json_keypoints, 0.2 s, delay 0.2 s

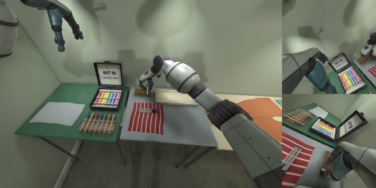R 816 3 75, -3 -16 -99, 19 97 -16, 15, tips 21 40 153, 30 75 155, 6 75 155. L 657 344 482, 0 0 -100, -100 0 0, 119, tips 21 14 152, 30 -130 154, 6 -130 154. Base. Camera 198 6 642, 70 5 -71, 7 -100 0
{"right": {"points": [819.4, 22.0, 193.8, 813.1, -13.7, 78.1, 819.6, 20.0, 72.6], "thumb": [21.1, 40.1, 153.0], "index": [30.1, 75.3, 154.7], "middle": [6.3, 75.3, 154.6]}, "left": {"points": [656.7, 343.6, 602.4, 587.1, 343.8, 482.5, 726.1, 343.7, 482.4], "thumb": [21.4, 13.5, 151.9], "index": [29.9, -129.6, 153.6], "middle": [5.8, -130.1, 154.5]}, "base": [0.0, 0.0, 0.000]}

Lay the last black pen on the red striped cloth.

{"right": {"points": [841.8, 23.9, 176.3, 841.9, -14.0, 61.1, 842.5, 20.6, 55.1], "thumb": [21.3, 40.7, 153.1], "index": [30.1, 75.4, 154.6], "middle": [6.3, 75.1, 154.6]}, "left": {"points": [656.6, 343.8, 602.5, 586.9, 343.8, 482.6, 725.9, 343.8, 482.4]}, "base": [0.0, 0.1, 0.000]}
